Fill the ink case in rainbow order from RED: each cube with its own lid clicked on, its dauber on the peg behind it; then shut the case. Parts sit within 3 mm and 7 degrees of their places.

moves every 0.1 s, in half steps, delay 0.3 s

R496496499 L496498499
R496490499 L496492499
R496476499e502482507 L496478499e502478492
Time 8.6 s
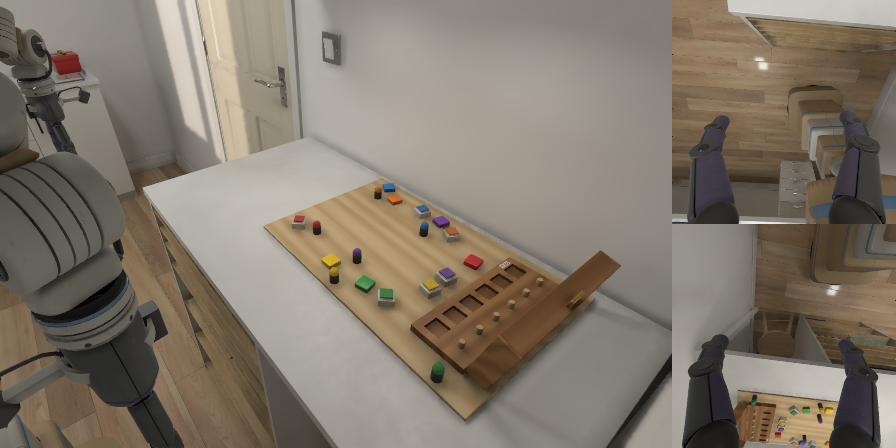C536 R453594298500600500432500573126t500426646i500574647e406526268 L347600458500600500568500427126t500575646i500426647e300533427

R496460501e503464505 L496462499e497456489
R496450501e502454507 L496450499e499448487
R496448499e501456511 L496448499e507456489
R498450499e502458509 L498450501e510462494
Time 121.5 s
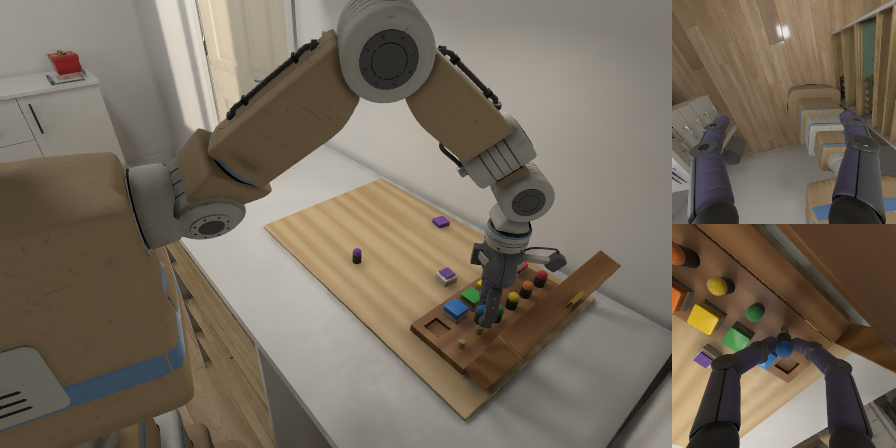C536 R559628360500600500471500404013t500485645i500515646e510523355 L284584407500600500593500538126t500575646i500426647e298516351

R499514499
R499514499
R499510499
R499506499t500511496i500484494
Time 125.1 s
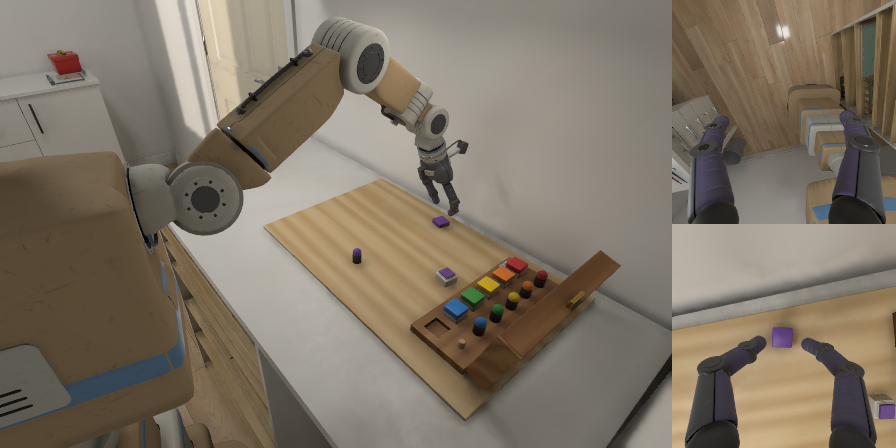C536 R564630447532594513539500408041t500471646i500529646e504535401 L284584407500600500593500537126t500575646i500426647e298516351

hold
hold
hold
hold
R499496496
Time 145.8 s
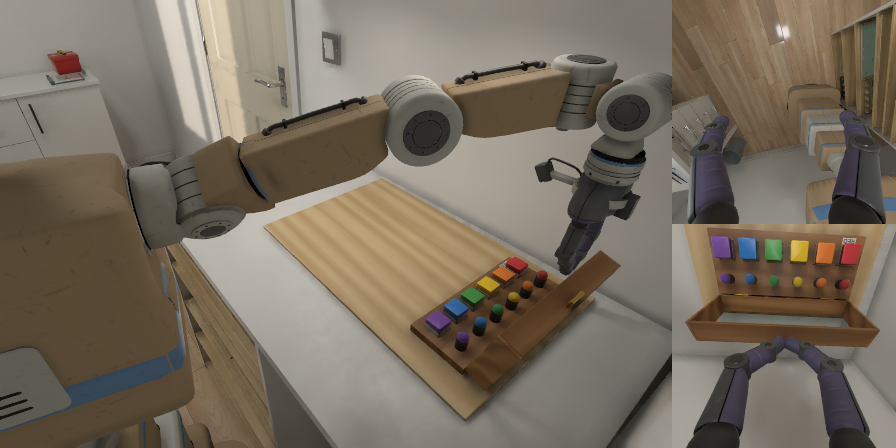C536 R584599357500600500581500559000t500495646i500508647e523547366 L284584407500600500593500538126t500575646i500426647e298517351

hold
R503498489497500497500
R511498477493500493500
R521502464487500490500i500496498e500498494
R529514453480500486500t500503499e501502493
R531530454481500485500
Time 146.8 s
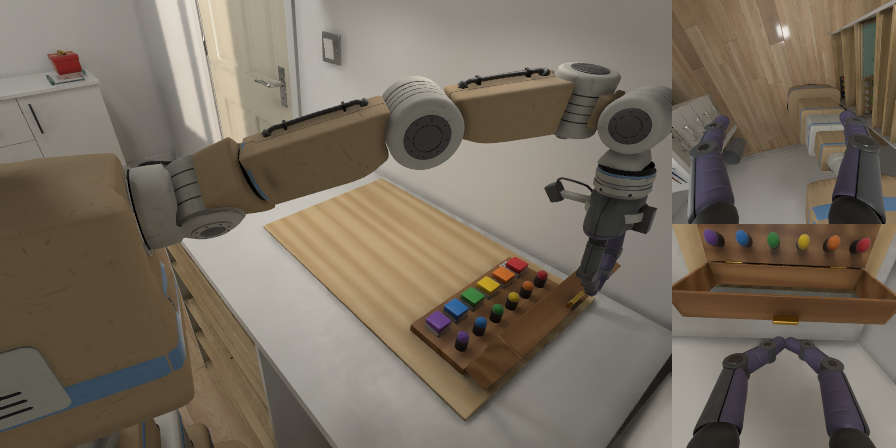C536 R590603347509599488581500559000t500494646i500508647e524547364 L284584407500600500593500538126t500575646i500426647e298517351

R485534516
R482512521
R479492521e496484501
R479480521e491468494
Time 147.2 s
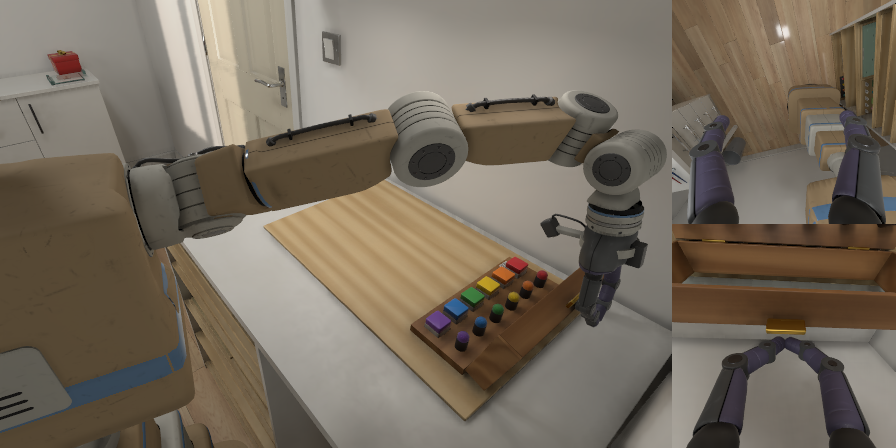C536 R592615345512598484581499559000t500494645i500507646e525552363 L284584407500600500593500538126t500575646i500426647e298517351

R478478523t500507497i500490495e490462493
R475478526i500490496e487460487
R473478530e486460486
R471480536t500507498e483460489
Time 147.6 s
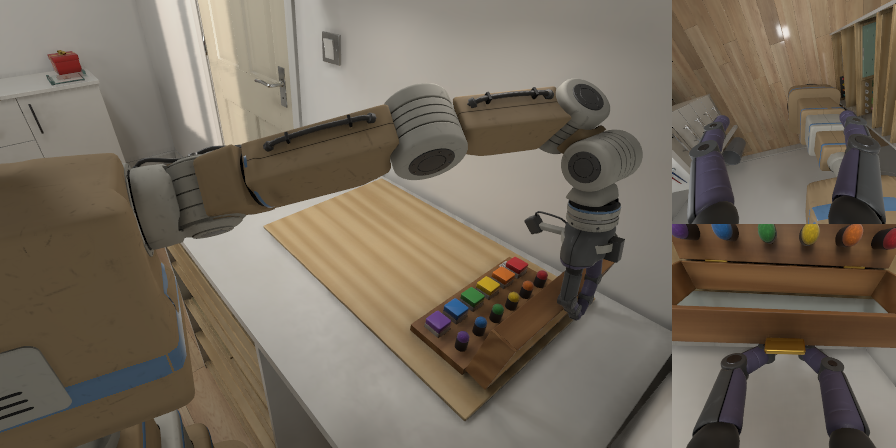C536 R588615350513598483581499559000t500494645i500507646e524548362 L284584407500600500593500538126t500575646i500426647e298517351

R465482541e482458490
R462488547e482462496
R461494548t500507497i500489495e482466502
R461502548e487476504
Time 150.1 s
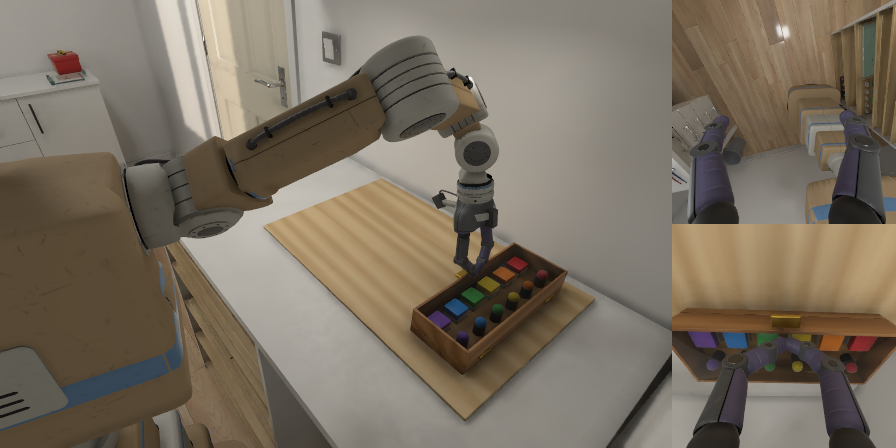C536 R563627385513598484581499558000t500496645i500507645e519536361 L284584407500600500593500538126t500575646i500426647e298516351

R482422513t500470501i500527501e470454521
R482424519t500472501i500529501e466452529
R480432523e471462530
R479432527i500509500
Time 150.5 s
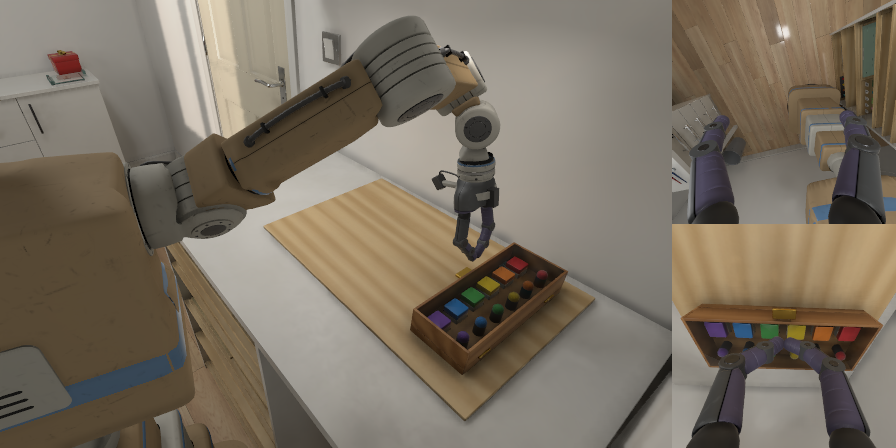C536 R561616388513598484581499559006t500488645i500510645e517531361 L284584407500600500593500538126t500575646i500426647e298516351

R478434528t500498500
R473438530e462466538
R476450527e464470537
R479460521
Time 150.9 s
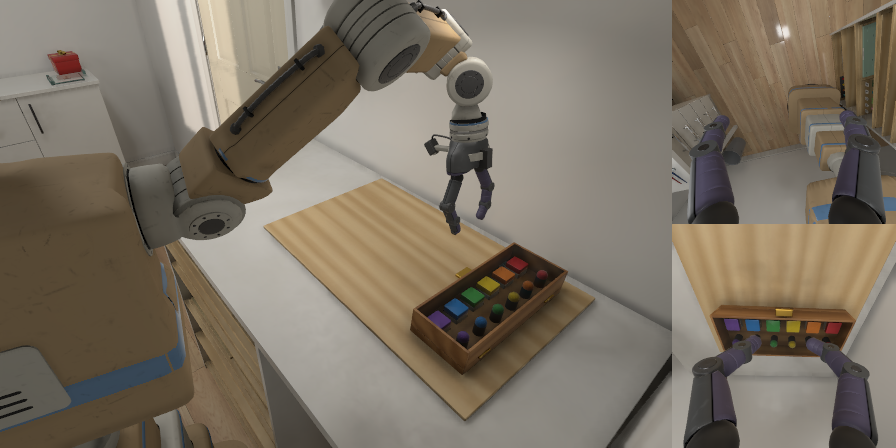C536 R557601393513598484581499559054t500465646i500535647e510522366 L284584407500600500593500538126t500575646i500426647e298517351

R489476511
hold
hold
hold
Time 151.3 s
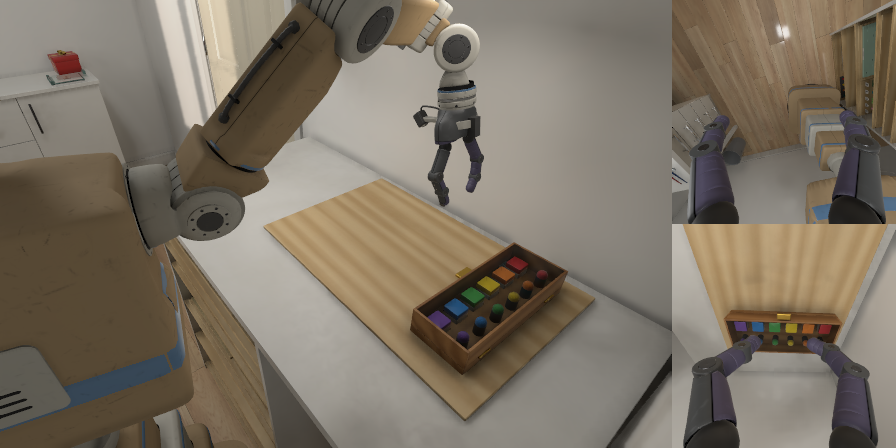C536 R552591399513598483581499559055t500464646i500535647e502516373 L284584407500600500593500537126t500575646i500426647e298516351

hold
hold
hold
hold
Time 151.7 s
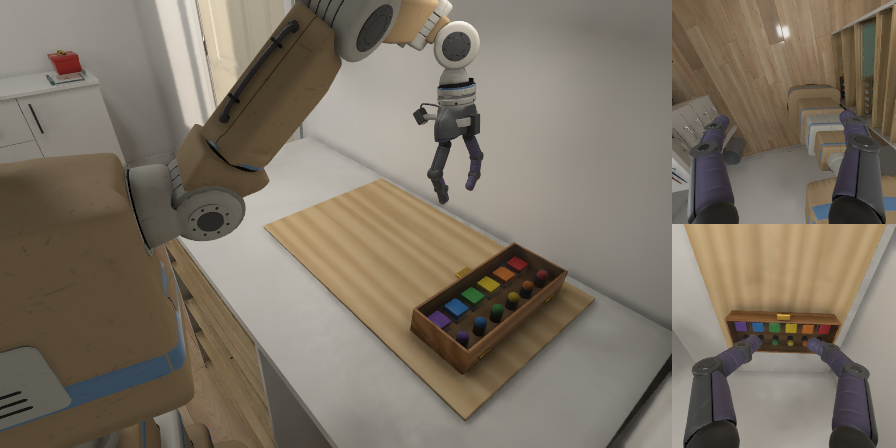C536 R553591399513598484581499559055t500464646i500535647e502516373 L284584407500600500593500538126t500575646i500426647e298516351

hold
hold
hold
hold
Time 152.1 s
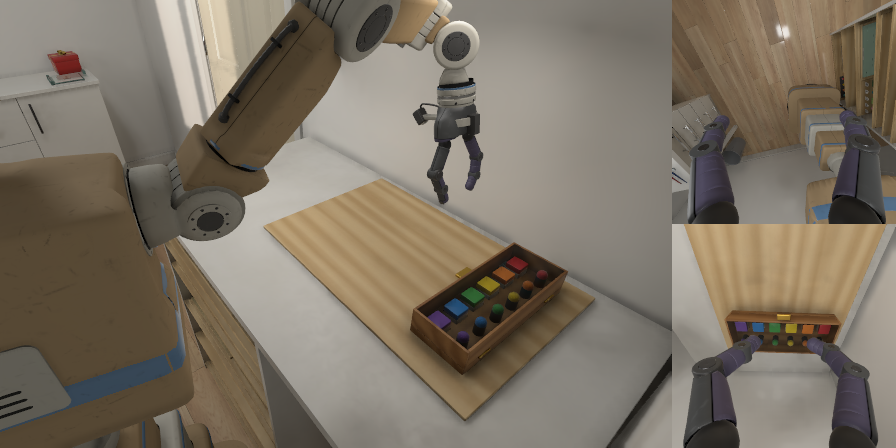C536 R553591399513598484581499559055t500464646i500535647e502516373 L284584407500600500593500538126t500575646i500426647e298516351

hold
hold
hold
hold
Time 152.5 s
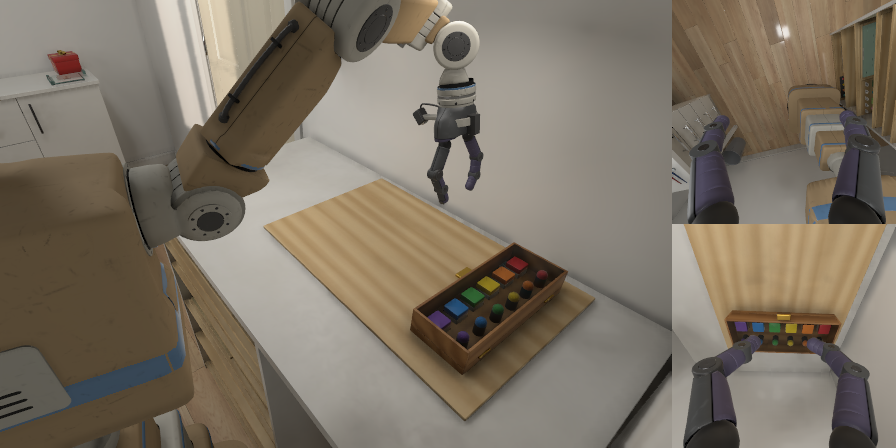C536 R553591399513598484581499559055t500464646i500535647e502516373 L284584407500600500593500538126t500575646i500426647e298516351

done
